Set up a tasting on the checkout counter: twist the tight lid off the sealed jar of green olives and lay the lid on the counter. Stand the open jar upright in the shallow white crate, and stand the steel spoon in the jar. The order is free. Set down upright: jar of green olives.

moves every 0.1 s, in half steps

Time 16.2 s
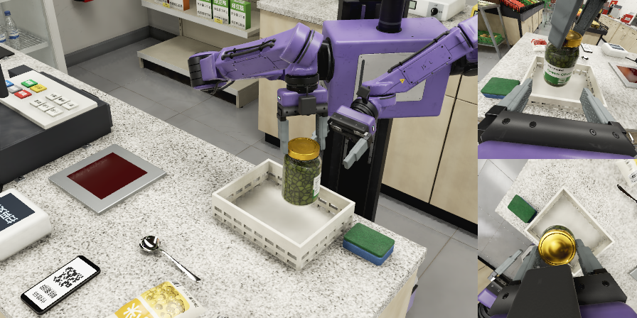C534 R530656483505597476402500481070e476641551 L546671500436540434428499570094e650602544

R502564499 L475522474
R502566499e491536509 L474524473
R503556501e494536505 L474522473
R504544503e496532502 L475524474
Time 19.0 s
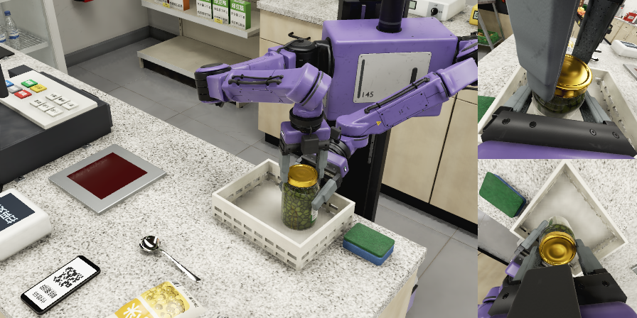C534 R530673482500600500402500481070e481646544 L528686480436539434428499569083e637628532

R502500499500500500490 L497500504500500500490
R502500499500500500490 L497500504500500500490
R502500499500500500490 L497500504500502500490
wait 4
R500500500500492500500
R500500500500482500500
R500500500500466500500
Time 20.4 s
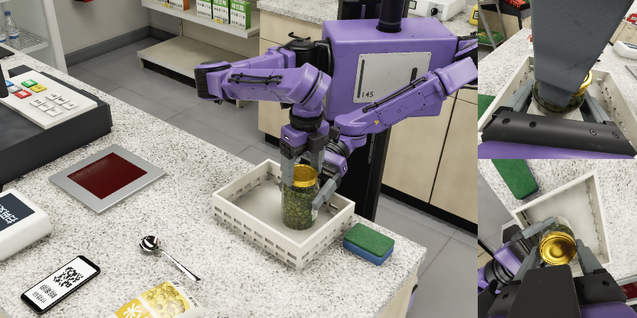C534 R530673482500600500422500437070e480644545 L528686480437539433427499568083e636628532

R503500501500372500500
R503500501500370500500
R502500499500370500500
R503500501500368500500
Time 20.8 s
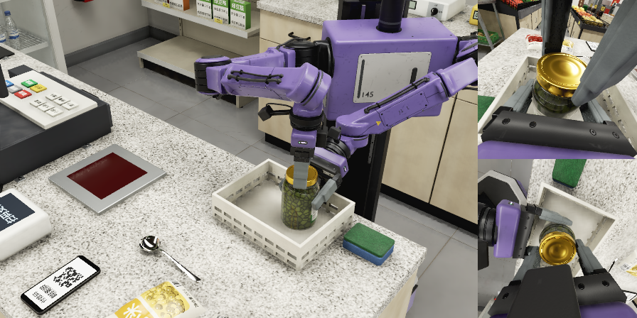C534 R530673482500600500490500400070e480641546 L528686481436539434428499569083e637628532

R503500501500368500500
R503500501500368500500e501490502
R503498501500370500500
R502498499500368500500
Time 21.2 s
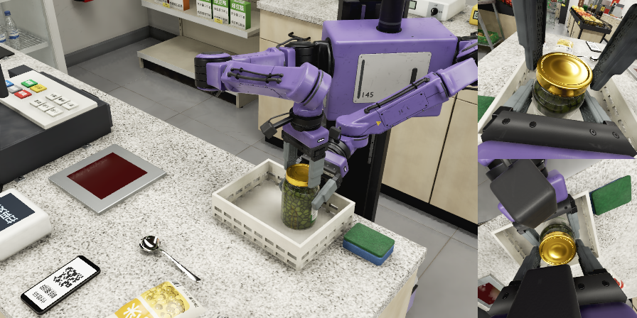C534 R530673482500600500565500424070e480639546 L528686481436539434428499569083e637628532

R502498499500368500500
R502498499500368500500
R502498499500370500500
R502500499500370500500
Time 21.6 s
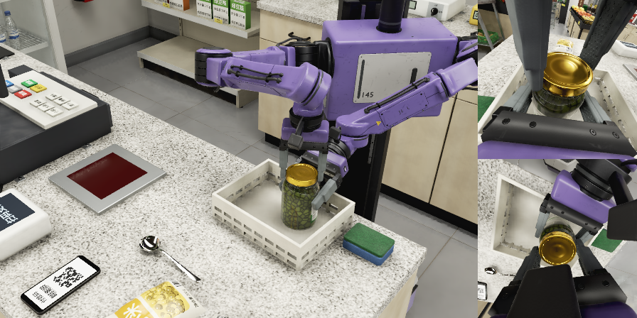C534 R530673483500600500599500485070e480636547 L528686481436539434428499569083e637628532

R502500499500368500500e501492502
R502500499500368500500
R502500499500368500500
R502500499500370500500
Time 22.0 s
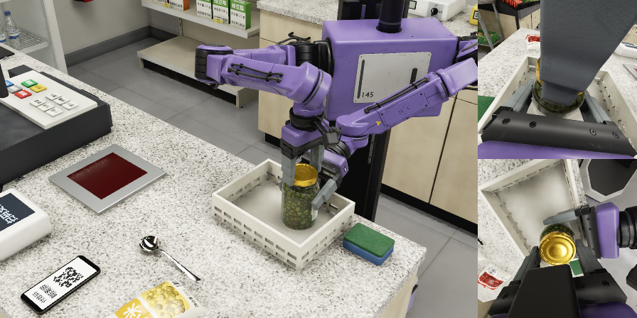C534 R530673482500600500573500569070e480634548 L528686481436539434428499569083e637628532

R502500499500368500500
R502500499500368500500
R502500499500368500500
R502498499500370500500e501494502
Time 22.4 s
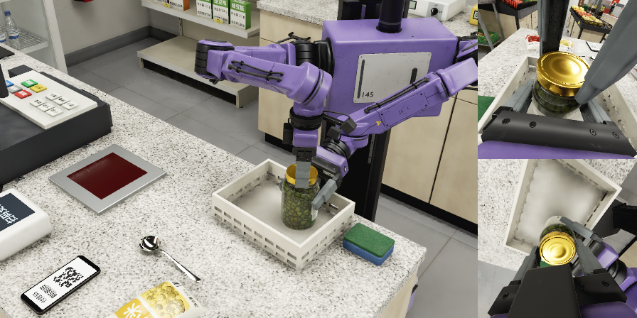C534 R530672482500600500501500600070e481632548 L528686481436539434428499569083e637628532

R502498499500374500500
R502498499500396500500
R502498499500422500500
R500492500499456498500
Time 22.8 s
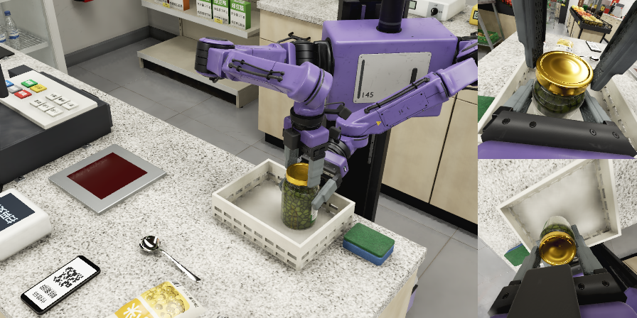C534 R530672482499600500444499583070e481631548 L528686481436539434428499569083e637628532

R500488500
R500482500
R500482500
L499500503500500500500
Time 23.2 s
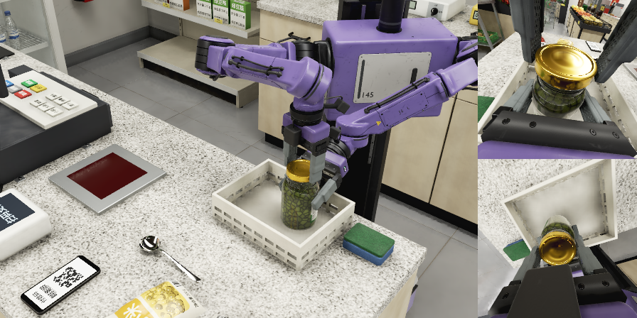C534 R530669482500600500440500580070e481630549 L528686481436539434428500570083e637628532

R500494500
hold
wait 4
R497502499
hold
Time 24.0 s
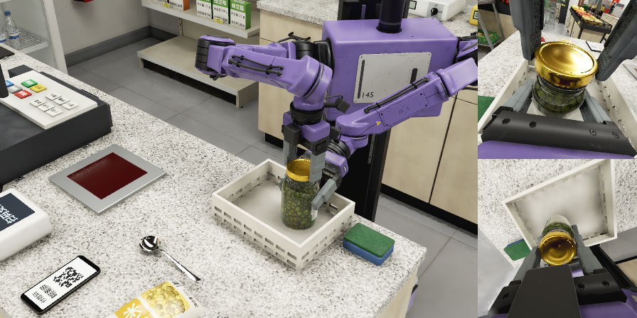C534 R530669482500600500440500580070e481629549 L528686481436539434428500569083e637628532

R497502499
hold
hold
R492496502500502500500 L499500503500500500514
R479492503500506500500
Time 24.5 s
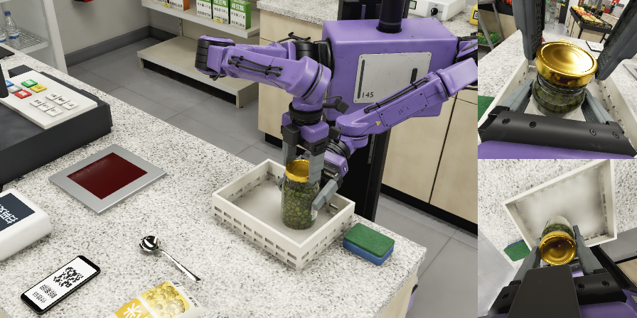C534 R529669482500600500440500580070e481629549 L528686481436539434428499569094e637628532

R454488506500512500500
R431486508500518500500
R408490510501522502500 L504496505
R391496514501526502500 L512492512
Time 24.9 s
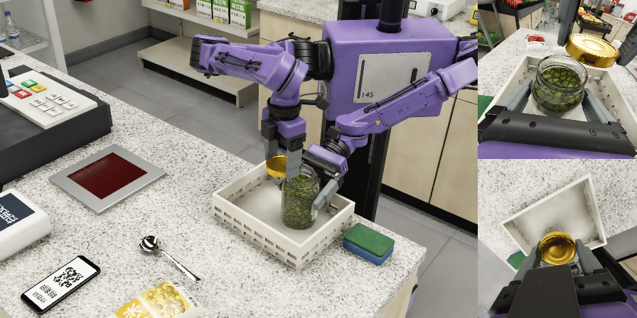C534 R516667483500600500450500586070e477631554 L528686481436539434428500569094e637628532

R383502515501528502500 L524484522
R379506520500530500500 L533478533
R377506520501530502500 L541470540
R377508520501530502500 L548464546
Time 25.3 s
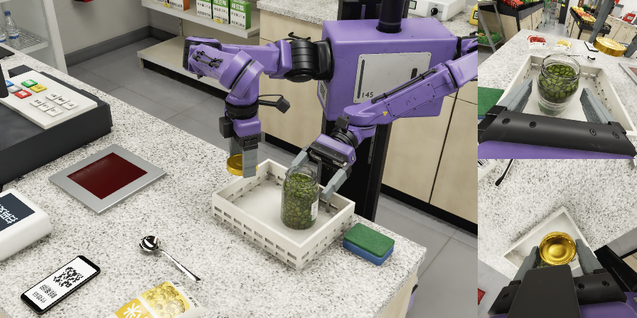C534 R497668486501600500464501593070e472635563 L533683486436539434428499569094e642623532

R378508518501528502500 L557458551
R383514515501530502500 L569454552
R394530515501532502500 L580454548
R408550512501534502500 L591456543e586446523
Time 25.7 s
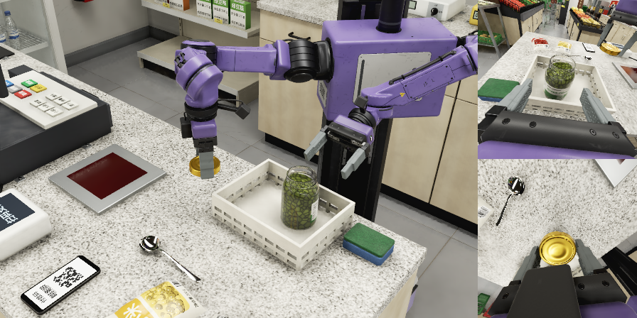C534 R474672489501600500485500599070e469640568 L546674496436539434428499569094e653614535

R427574510499534503500 L602460538e597452527
R440590508499536503500 L608464533e604458533
R448602507498536501500 L612466531e611468538
R452604505500536500500 L612466531e613474548
